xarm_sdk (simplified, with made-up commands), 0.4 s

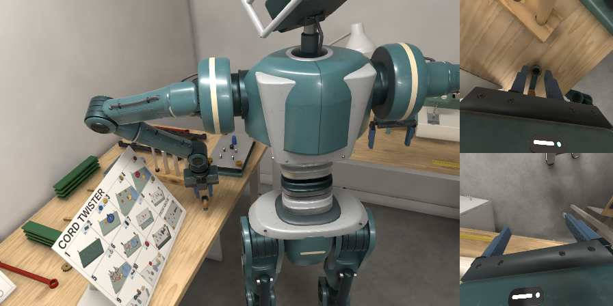R 273 -332 166, 0 0 -100, 0 100 0, 110. L 247 299 32, 25 2 -97, 7 -100 0, 34. Base. Camera -781 176 869, 84 2 -55, -3 -100 -7
right.set_servo_cartesian([273.3, -332.1, 165.9, 180.0, 0.1, 180.0])
right.set_gripper_position(850)
left.set_servo_cartesian([247.4, 298.8, 31.7, 179.8, -14.4, 4.1])
left.set_gripper_position(261)
base.move(0.0, 0.0, 0.0)

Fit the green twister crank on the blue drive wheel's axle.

left.set_servo_cartesian([247.0, 298.7, 20.8, 179.7, -15.6, 4.6])
